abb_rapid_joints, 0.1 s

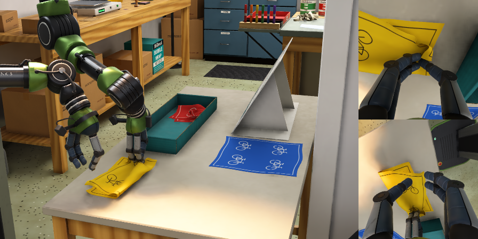R joints -37 -15 100 -34 -63 -118, 365 -71 73, -2 0 -100, -97 26 2, 24, tips 0 -21 146, 12 20 147, -12 20 147. L joints -27 7 69 -34 -95 -60, 439 103 23, 0 -1 -100, 0 100 -1, 0, tips 0 9 145, 12 -3 146, -12 -2 147. Torso joints 795. Base. Camera 1006 -1127 621, -32 89 -34, 94 33 -1
T_ROB_R: MoveAbsJ [-37.5,-15.2,100.3,-34.1,-63.4,-117.7], vmax, fine, tool0;
T_ROB_R: g_MoveTo 24.1;
T_ROB_R: Set_thumb [0.0,-20.9,145.6];
T_ROB_R: Set_index [11.5,20.4,146.9];
T_ROB_R: Set_middle [-11.5,20.1,146.6];
T_ROB_L: MoveAbsJ [-27.4,6.5,69.2,-34.4,-95.2,-59.6], vmax, fine, tool0;
T_ROB_L: g_MoveTo 0.0;
T_ROB_L: Set_thumb [0.0,9.4,145.0];
T_ROB_L: Set_index [11.5,-2.8,146.0];
T_ROB_L: Set_middle [-11.5,-2.5,146.5];
Set_torso [795.0];
Set_base [0.0,0.0,0.0];

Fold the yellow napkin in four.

T_ROB_R: MoveAbsJ [-37.6,-14.9,99.5,-34.1,-62.7,-117.7], vmax, fine, tool0;
T_ROB_R: g_MoveTo 21.7;
T_ROB_R: Set_thumb [0.0,-18.9,144.6];
T_ROB_R: Set_index [11.5,18.4,145.9];
T_ROB_R: Set_middle [-11.5,18.1,145.6];
T_ROB_L: Set_thumb [0.0,2.9,142.7];
T_ROB_L: Set_index [11.5,1.6,143.9];
T_ROB_L: Set_middle [-11.5,3.2,144.2];
Set_base [0.0,-0.1,0.0];
